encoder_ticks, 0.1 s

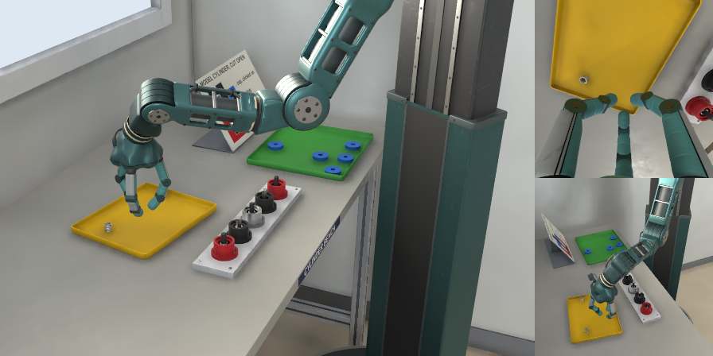R joints 23 22 81 -31 -78 -127, 482 -232 903, -1 1 -100, -24 97 1, 23, tips 0 -20 152, 17 10 152, -17 10 152. Torso joints 781. Base. Camera 1043 892 1576, -55 -71 -45, -79 61 1
2311,2293,2972,1690,1157,598,23,0,-20,152,17,10,152,-17,10,152,781,0,0,2048

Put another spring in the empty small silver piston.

2358,2366,2816,1716,1283,558,23,0,-20,152,18,10,152,-17,9,152,781,0,0,2048
